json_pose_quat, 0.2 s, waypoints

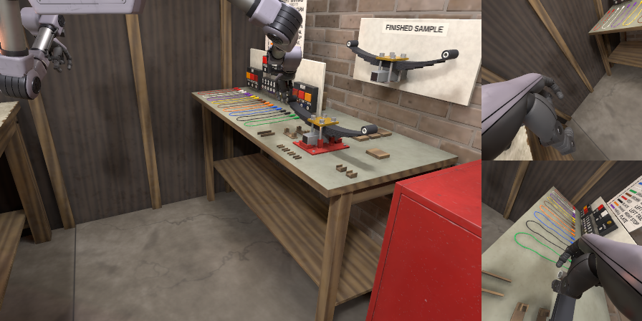R 400 -616 1007, 4 -12 -99, 99 13 2, 13, tips 15 26 124, 22 67 126, 5 43 74, -11 40 66, -27 38 59. L 441 300 1144, 0 0 -100, -100 1 0, 38, tips 15 -10 115, 24 -82 117, 5 -43 74, -11 -40 66, -27 -38 59. Base. Camera -992 -300 1353, 91 -8 -41, -10 -100 -1
{"right": {"position": [0.400, -0.616, 1.007], "rotation": [0.054, 0.659, 0.750, -0.033], "gripper": 0.013, "thumb": [0.015, 0.026, 0.124], "index": [0.022, 0.067, 0.126], "middle": [0.005, 0.043, 0.074], "ring": [-0.011, 0.040, 0.066], "little": [-0.027, 0.038, 0.059]}, "left": {"position": [0.441, 0.300, 1.144], "rotation": [0.001, -0.705, 0.710, 0.000], "gripper": 0.038, "thumb": [0.015, -0.010, 0.115], "index": [0.024, -0.082, 0.117], "middle": [0.005, -0.043, 0.074], "ring": [-0.011, -0.040, 0.066], "little": [-0.027, -0.038, 0.059]}, "base": [0.000, 0.000, 0.000]}

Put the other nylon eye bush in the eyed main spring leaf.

{"right": {"position": [0.405, -0.609, 1.008], "rotation": [0.045, 0.655, 0.754, -0.030], "ring": [-0.011, 0.040, 0.065]}, "left": {"thumb": [0.016, -0.010, 0.115]}}
